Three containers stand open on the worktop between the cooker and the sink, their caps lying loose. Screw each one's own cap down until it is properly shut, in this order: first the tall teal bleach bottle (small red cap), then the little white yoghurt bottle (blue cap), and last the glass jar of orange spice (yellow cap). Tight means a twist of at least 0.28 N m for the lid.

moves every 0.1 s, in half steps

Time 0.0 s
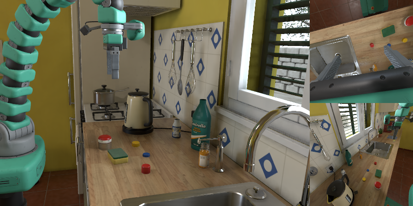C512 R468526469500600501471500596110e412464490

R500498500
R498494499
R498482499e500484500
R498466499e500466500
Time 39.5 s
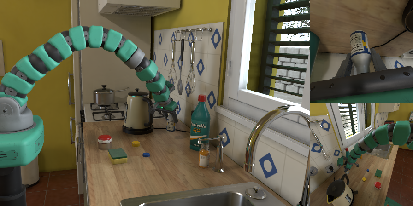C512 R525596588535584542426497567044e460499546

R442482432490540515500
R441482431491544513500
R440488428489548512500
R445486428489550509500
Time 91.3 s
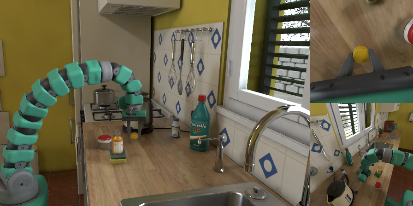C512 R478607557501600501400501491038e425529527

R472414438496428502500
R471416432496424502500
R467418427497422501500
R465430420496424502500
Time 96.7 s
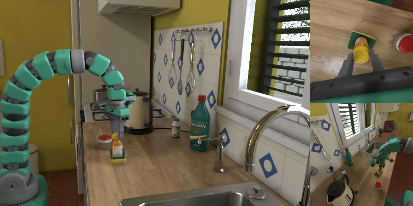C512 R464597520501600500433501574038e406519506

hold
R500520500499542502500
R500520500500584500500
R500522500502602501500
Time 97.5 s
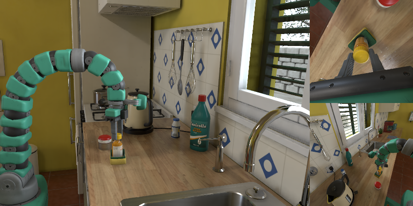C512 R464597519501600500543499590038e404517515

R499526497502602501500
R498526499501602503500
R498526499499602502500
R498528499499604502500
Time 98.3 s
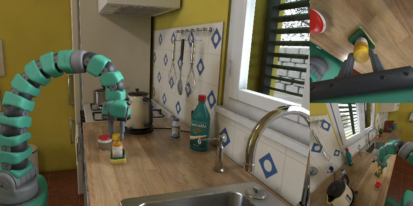C512 R464598519502600500592498460038e404520528

R500528500501604503500
R501528498501604503500
R501528498501604503500
R500528500502604501500
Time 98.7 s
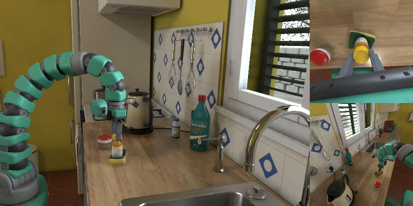C512 R463598520502600499539499408038e405523534

R500528500502598501500
R503500499500496500500
R503498499500464500500
hold
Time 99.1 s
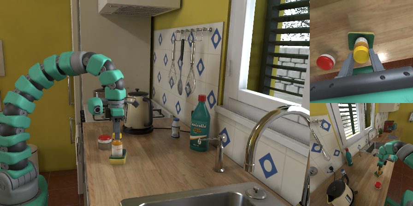C512 R463596520502600500529499404038e404523535

hold
hold
R503506499499474504500
R504500501499448504500
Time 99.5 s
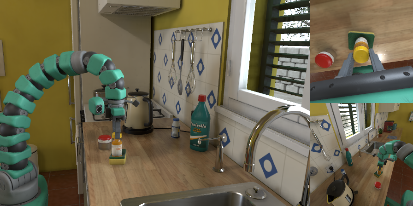C512 R464596519500600500541500409038e404523535

R504494501501448503500
R500490500501458503500
R500490500500458500500
R500490500500450500500
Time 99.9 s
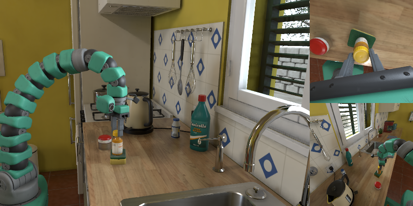C512 R464593519500600500570500428038e405521531

R499492502500430500500
R500496500500410500500
R500498500502404501500
R500502500500412500500
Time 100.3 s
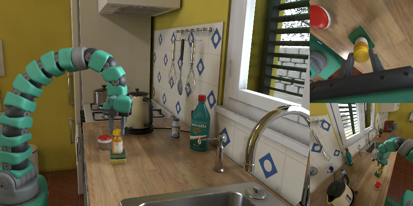C512 R464593519499600500599501486038e405519527

R500508500501436498500
R500514500501462498500
R501522498500482500500
R500530500
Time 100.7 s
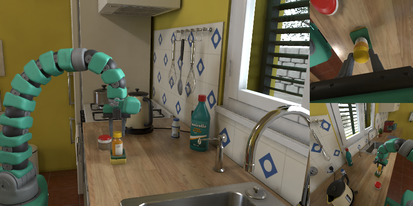C512 R464596519500600500599500512038e405519525

R500534500
R500534500
R500528500
hold
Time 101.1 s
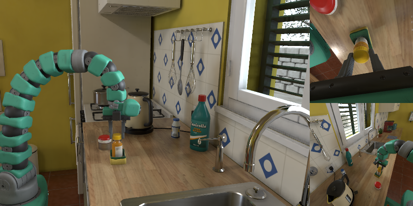C512 R464598519500600500599500512038e405519526

hold
R500524500499534502500
R500524500500566500500
R501524498502576501500
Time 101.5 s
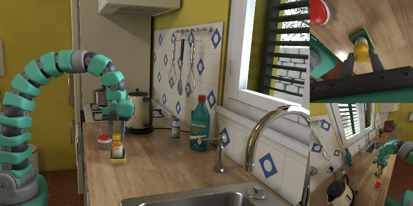C512 R464598519501600500598499482038e404520528

R501524498502578501500
R500524500499580502500
R500524500499580502500
R502524501502580501500
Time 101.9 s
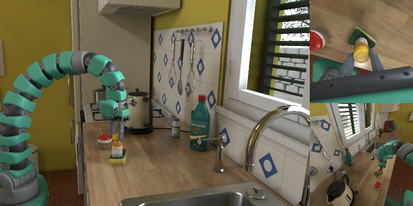C512 R464598520501600500573499432038e405522532

R500524500502580501500
R501524498501580503500
R503524499501574503500
R503524499500548500500
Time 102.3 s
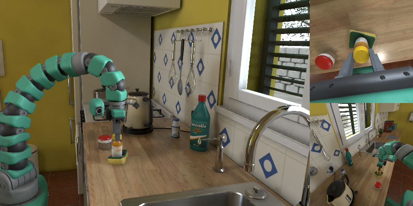C512 R463598520500600500529500404038e406524535

R503526499500520500500
hold
hold
R504522498499466502500
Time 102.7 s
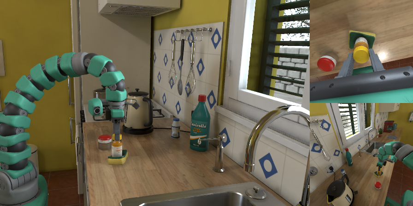C512 R463598520500600500530500405038e406524536

R504518498499428502500
R504512498499420502500
R503506499500424500500
R503498499500434500500
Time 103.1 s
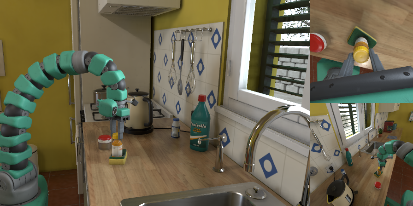C512 R464596519499600500578501437038e406522532

R503492499500444500500
R502490501500456500500
R500488500501466498500
R500492500501480498500
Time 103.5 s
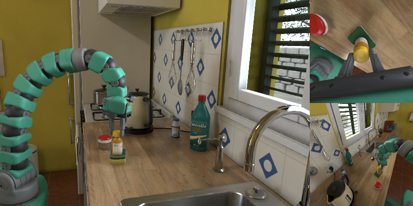C512 R464594519499600500593501464038e405520529

R500498500500494500517
hold
hold
hold
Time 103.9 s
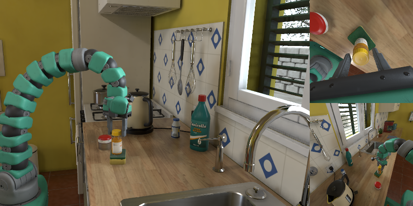C512 R464594519499600500594501465055e405520529

R500498500
hold
hold
hold
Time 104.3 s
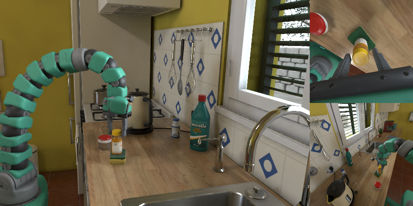C512 R464594519499600500594501465055e405520529

hold
R500492500499500497540
R500486500499500497540
R500486500501500498540
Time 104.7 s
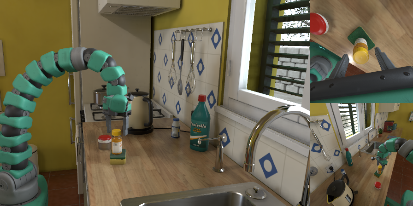C512 R464592519500600500594500465081e404519529

R500488500500498500540
R497488501500486500515
R494490501498470499500
R493492500497454493500
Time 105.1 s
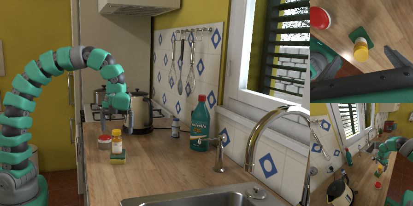C512 R464591520501600499598498480110e403518528

R492496502495444487500
R492500502489442480500
R494502501482444476500
R496504499479446474500
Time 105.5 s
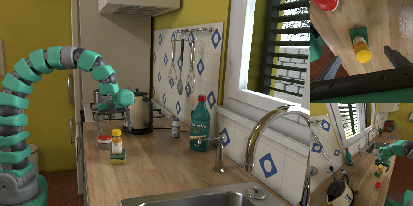C512 R463591520518598494596484524110e393517530

R497502501478448473500
R498506499475450473500
R501508498470450473500
R501508498466452472500
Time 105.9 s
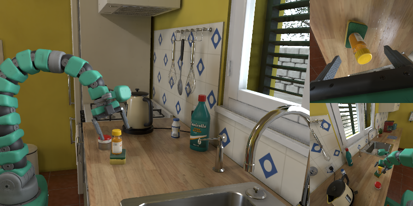C512 R463594519541590486575475562110e378518532

R501510498465454474500
R504510498463456477500
R508514496460456477500
R509518497461460483500
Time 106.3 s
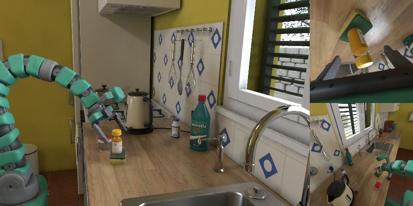C512 R464597519562576480545487588110e368524535

R508518496465468488500
R514520497476478493500
R512522493487488498460
R509514497494496501460
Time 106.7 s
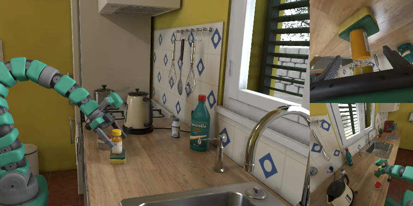C512 R467602518567570477532500595089e367528538

R503502499500500500460
R500496500501500498460
R498496499500500500460
R500498500500500500460
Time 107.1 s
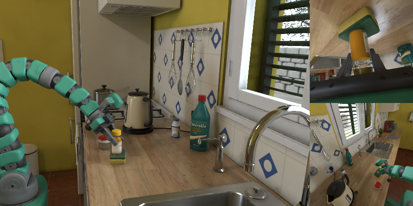C512 R467602518567570477532500595041e368528538

R500496500
R500482500
R500472500
R498478499
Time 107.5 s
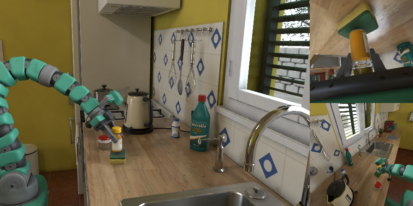C512 R467598518568570477532500595041e367527537

hold
hold
R500498500
R502494501
R512478501
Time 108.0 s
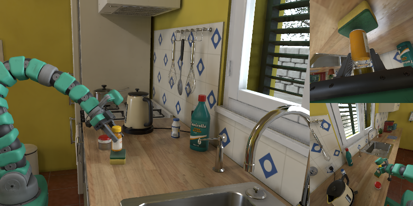C512 R467598518568570477532500595041e367527537

R529462500
R559458499500504500500
R586464498501506498500
R599480497499508497500
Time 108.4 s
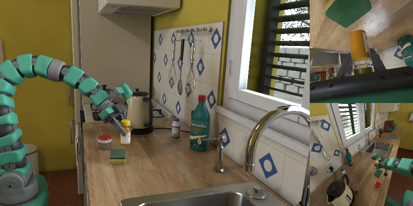C512 R479591518566571475535500594041e378524537

R602486497499510497500
R603496498499512497500
R600502495501512496500
R600506495499512494500
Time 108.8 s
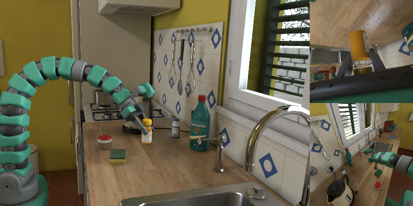C512 R501589517563571469543501590041e401527541

R601512494501512496500
R601518494499512497500
R599520493499510497500
R598526492501510496500
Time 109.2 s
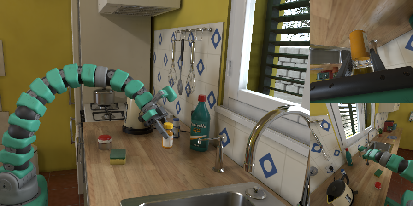C512 R523593515559571463552501585041e423535542

R596528490501508496500
R594532489499506497500
R593534488501504496500
R582536486501502496500
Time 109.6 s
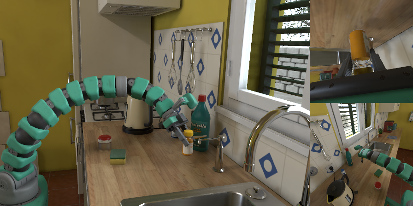C512 R543601513557571459558501582041e445547535

R572534484
R556530482501500498500
R539526485
R519516494
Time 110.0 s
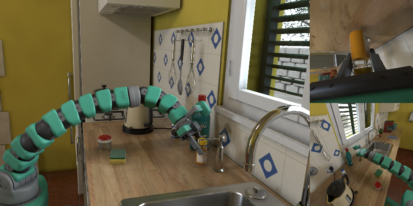C512 R556607509557571459559500581041e458558528

R505516496
R497506501
R499504502
R499500502
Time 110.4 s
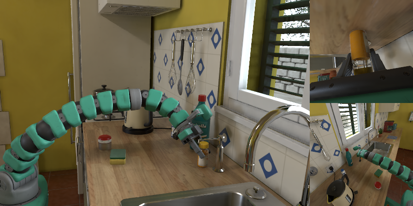C512 R557610509558570459558500581041e458559528

R498500499500500500538
hold
hold
hold
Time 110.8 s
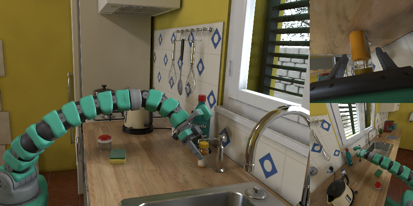C512 R557611509558570459558500581080e458560528

hold
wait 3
R484480509
R469462517
R450444524
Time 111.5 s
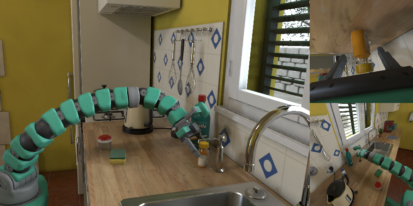C512 R553607510558570459558500581079e455556530

R437438525
R423432525501496503500
R421438524501490506500
R418444521502480511500
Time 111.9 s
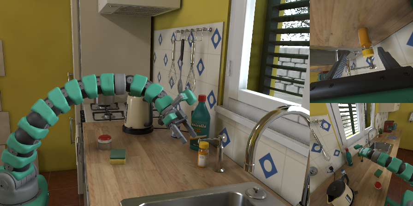C512 R538594516559571462555500584079e439542537

R417448523503470517500
R413452521505462518500
R410458521506458516500
R416462520505464513500
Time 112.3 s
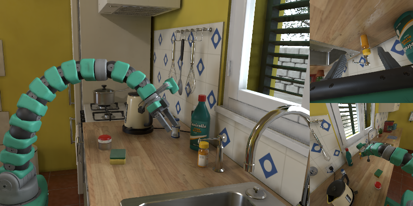C512 R520584520560578480530501595079e420526532

R424470519503470509500
R441476513503482507500
R457484507502492504500
R479490505
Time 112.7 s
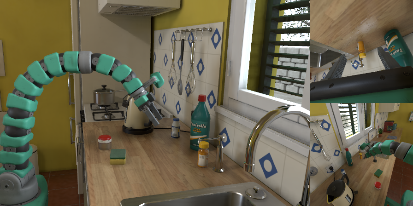C512 R507580523559580491515500599079e407520527

hold
hold
hold
hold
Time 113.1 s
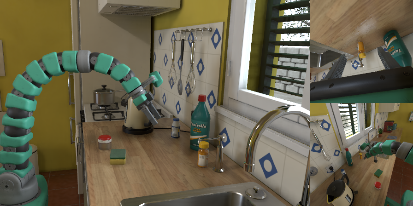C512 R506579523559580491515500599079e407519527

hold
hold
hold
hold
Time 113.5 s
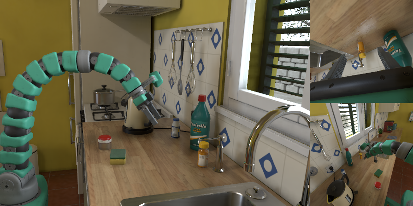C512 R506579523559580491515500599079e407519527

hold
hold
hold
hold
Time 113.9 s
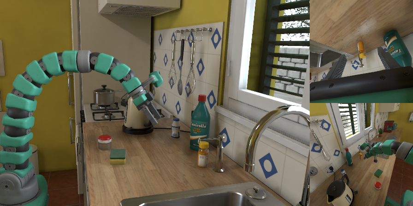C512 R506579523559580491515500599079e407519527

done
